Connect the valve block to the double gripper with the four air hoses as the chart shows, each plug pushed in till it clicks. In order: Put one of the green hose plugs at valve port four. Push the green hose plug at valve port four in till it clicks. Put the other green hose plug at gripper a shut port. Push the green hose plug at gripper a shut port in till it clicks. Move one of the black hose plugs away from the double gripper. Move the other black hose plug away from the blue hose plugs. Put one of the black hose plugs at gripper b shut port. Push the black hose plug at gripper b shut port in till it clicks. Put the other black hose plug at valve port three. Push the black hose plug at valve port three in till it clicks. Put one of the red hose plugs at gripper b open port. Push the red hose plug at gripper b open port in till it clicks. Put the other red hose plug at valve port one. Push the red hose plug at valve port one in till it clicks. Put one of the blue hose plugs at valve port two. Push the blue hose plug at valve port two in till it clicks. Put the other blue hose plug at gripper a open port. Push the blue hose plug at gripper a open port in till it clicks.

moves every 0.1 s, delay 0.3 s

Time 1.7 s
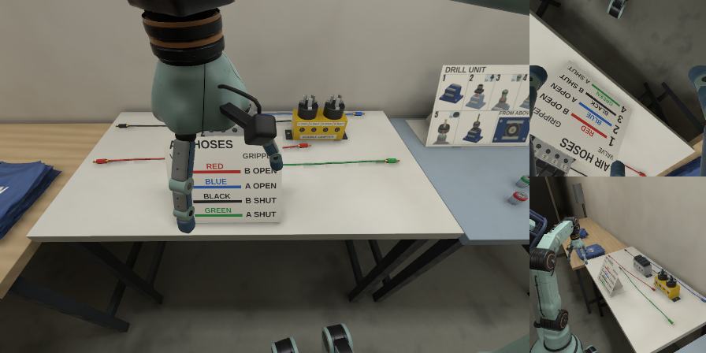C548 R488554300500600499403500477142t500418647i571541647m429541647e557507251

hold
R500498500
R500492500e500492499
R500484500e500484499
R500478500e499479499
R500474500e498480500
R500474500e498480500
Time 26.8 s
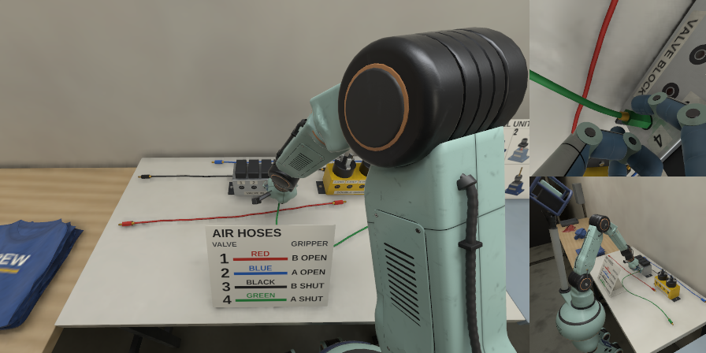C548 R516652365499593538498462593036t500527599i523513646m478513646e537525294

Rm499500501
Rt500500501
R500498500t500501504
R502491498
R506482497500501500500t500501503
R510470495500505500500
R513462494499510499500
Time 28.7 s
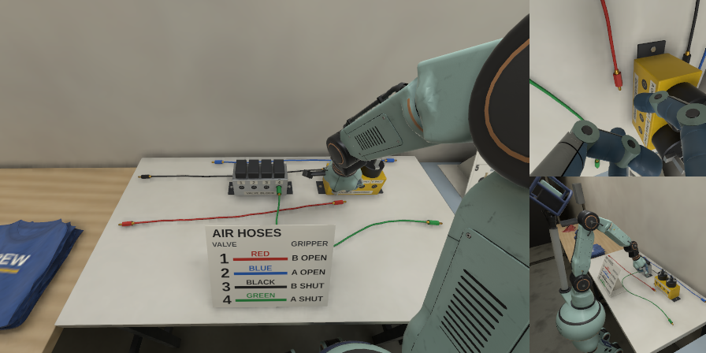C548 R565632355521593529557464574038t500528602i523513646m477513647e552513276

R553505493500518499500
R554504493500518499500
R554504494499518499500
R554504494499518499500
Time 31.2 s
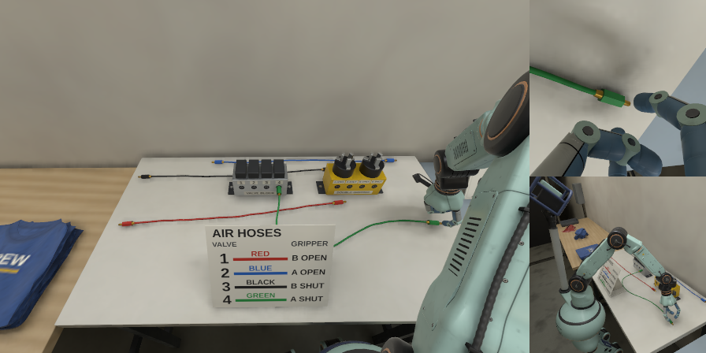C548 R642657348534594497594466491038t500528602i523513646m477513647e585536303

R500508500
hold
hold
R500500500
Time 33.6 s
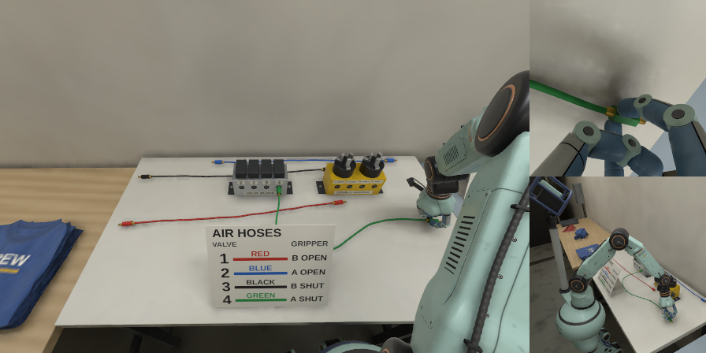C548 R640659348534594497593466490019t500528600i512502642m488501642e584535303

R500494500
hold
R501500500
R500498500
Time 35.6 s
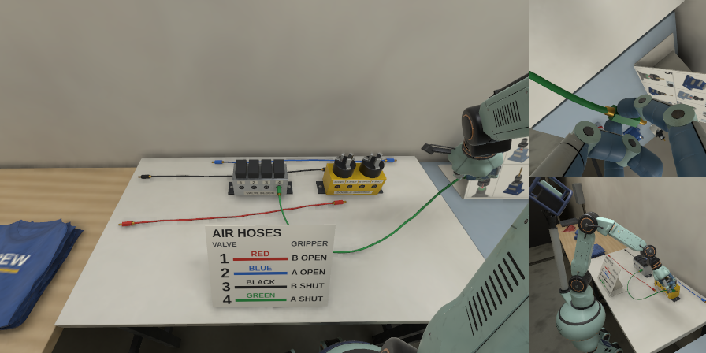C548 R633607352548582530570443544018t500528600i512502642m488502642e562511270

R468525505496482505500
R468525504495482505500
R468525504495482504500
R468525505495482504500
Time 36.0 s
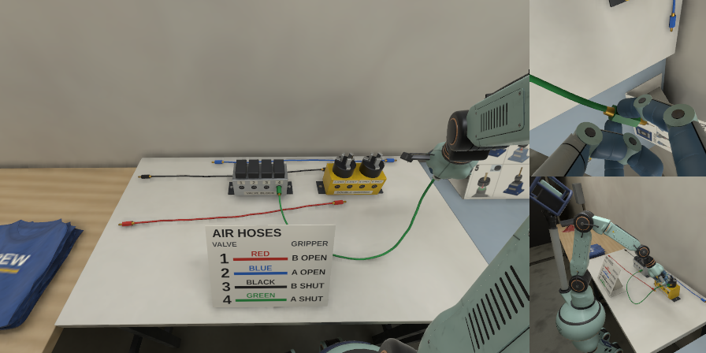C548 R618614354535586537558449564019t500528600i512502642m488502642e560511269

R468526505494482504500
R470526505494482503500
R471528505493482503500
R472529505493482503500
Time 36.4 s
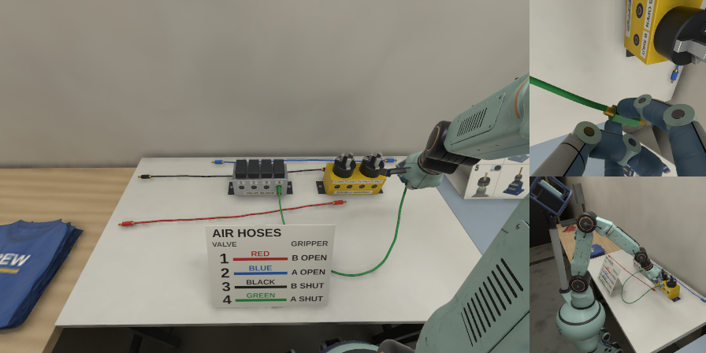C548 R603625356520590538541457581019t500528600i512502642m488502642e561512274

R474530506493482502500
R475530506495482501500
R477528505497484501500
R480524504499487501500
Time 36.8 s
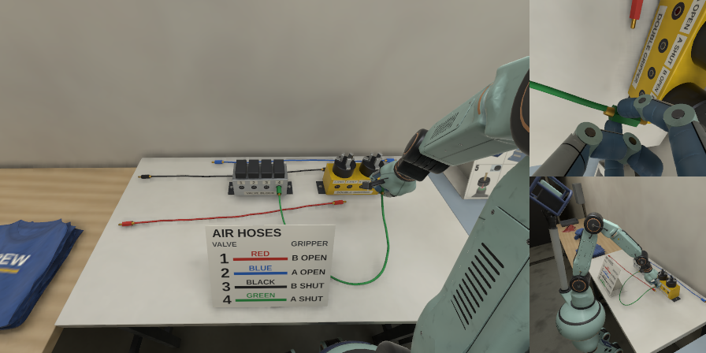C548 R591637357507594532519467592018t500528600i512501642m488502642e563517283

R484519503500492500500
R488514502500497500500
R494507501
hold
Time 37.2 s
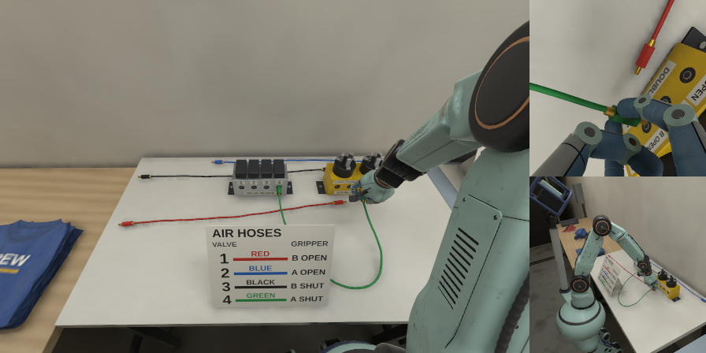C548 R581649359500596529498471596019t500528600i512501642m488502642e563521291

hold
R499500506
R498501513500502500500
R498501514
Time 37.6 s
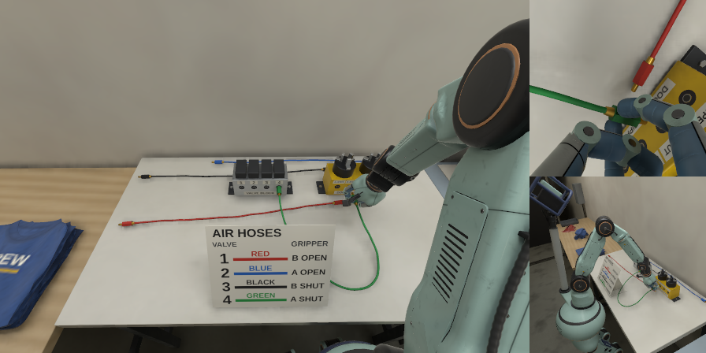C548 R579652360499596529497471596018t500528600i512501642m488502642e563522293

R499500511500502500500
R500500505
hold
hold
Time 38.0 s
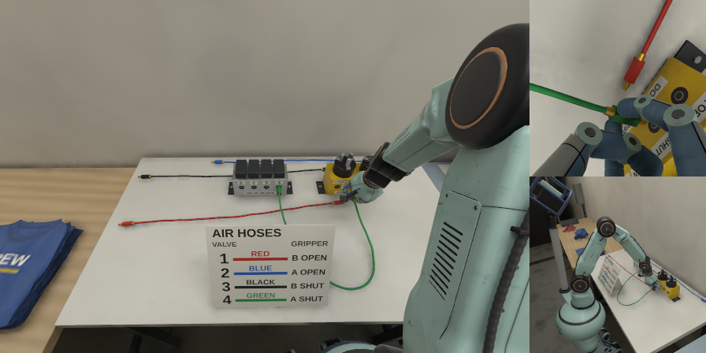C548 R578652364500596529499471596019t500528600i512502642m488502642e563524295

R500500502
R500500504501500501500
R500500504
R500500504500500500500
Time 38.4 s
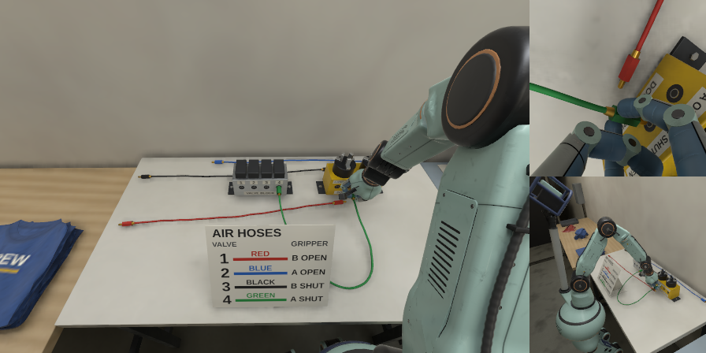C548 R578652366500596529500471596019t500528600i512502642m488502642e563524296

R500499504
R500499504
R500499504
R500499505
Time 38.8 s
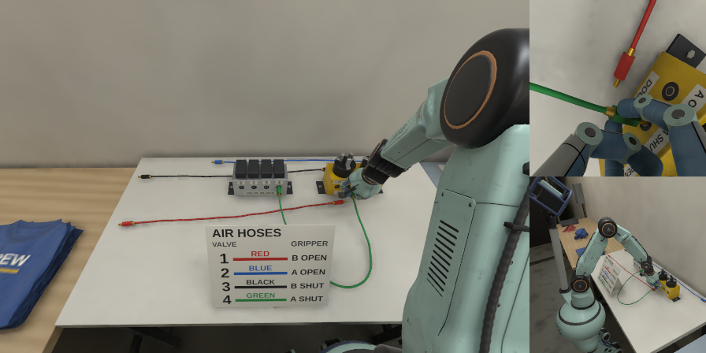C548 R578652367500596529500471596018t500528600i512501642m488502642e563525297

R500499505
R500499505
R500500506
R500500506
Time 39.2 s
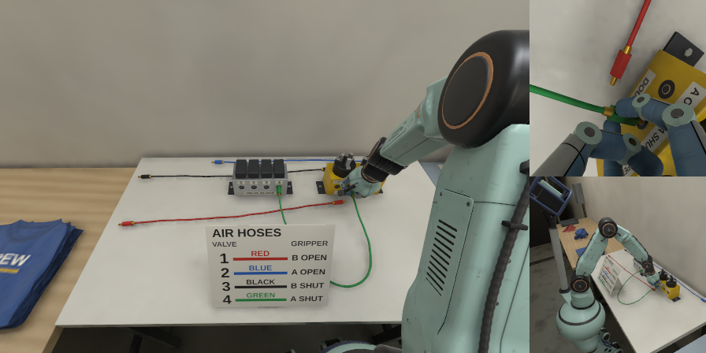C548 R578652369500596529500471596018t500528600i512499641m488500641e563525297

R500500505
hold
R500500501
R500500499
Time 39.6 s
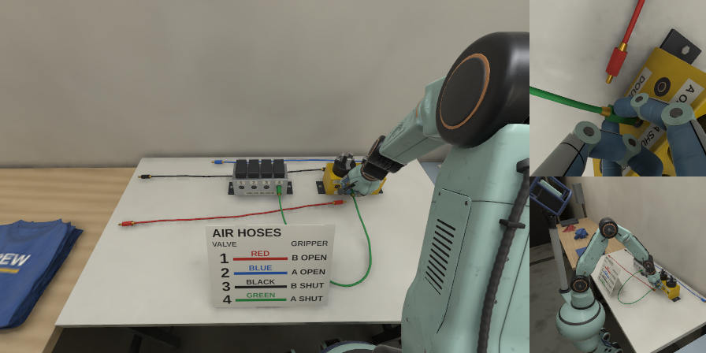C548 R578652370500596529500471596018t500528600i512498641m488498641e563526298

hold
hold
hold
Rt500500501i508505499m492505499
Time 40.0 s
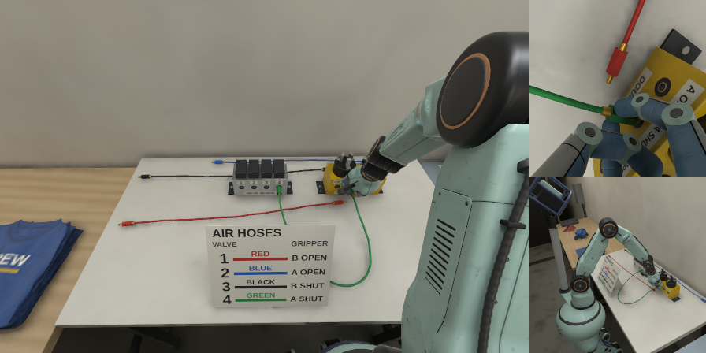C548 R578652369500596529500471596018t500528600i512499641m488499641e563525298

Rt500500502
Ri507505499m493505499
Ri510508502m491507501
Ri505507505m495507504
Rt500500498i500505504m500505504
Ri497503503m503502503
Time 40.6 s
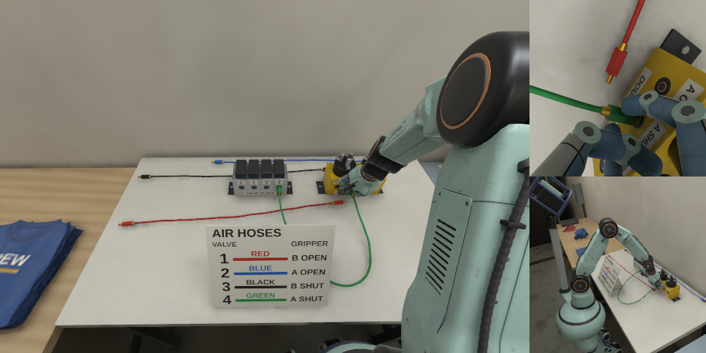C548 R578651370500596529500471596028t500528602i519503640m481504640e563525298

Ri497502502m503501503
Ri499501502m501501503
Rt500500501
hold
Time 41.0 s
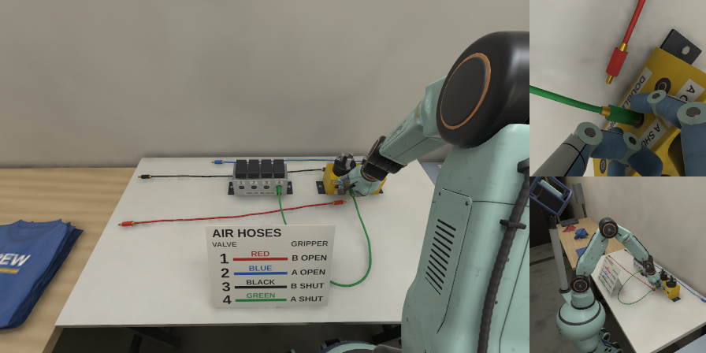C548 R578652370500596529500471596033t500528600i521510644m480510644e563525298

Rt500500502
R500500499t500500499
R500501495502499500500t500499500
R501502490505499500500t500500501
R502501490505499500500
R502501492503499500500
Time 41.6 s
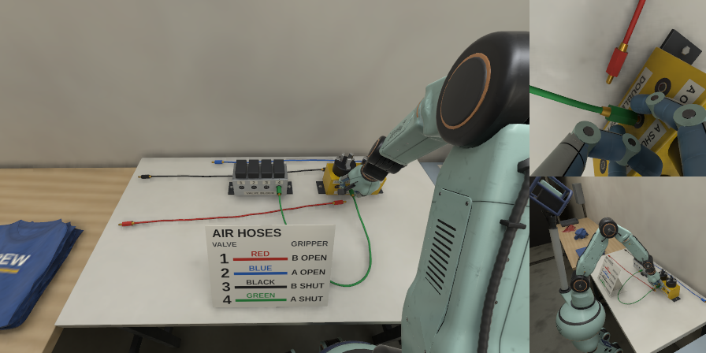C548 R578652369500595530500470595033t500528601i520511646m480511647e563525297

R501501493503499500500
R501502493
R501501496501499499500
hold
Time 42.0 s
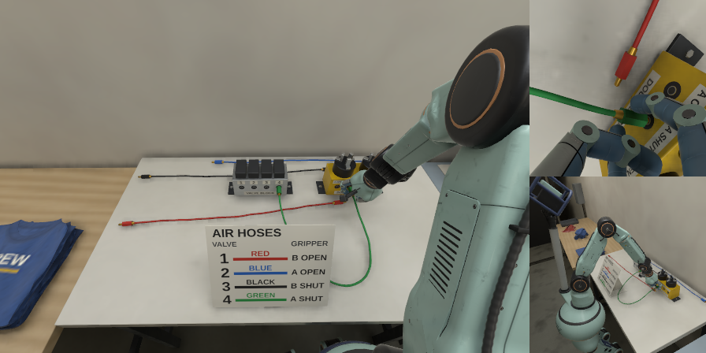C548 R579652366499593536498464593033t500528602i520511646m480511647e563523295

R499500500500500500500
hold
R500500500i496498501m504498501
Ri491495496m509495496
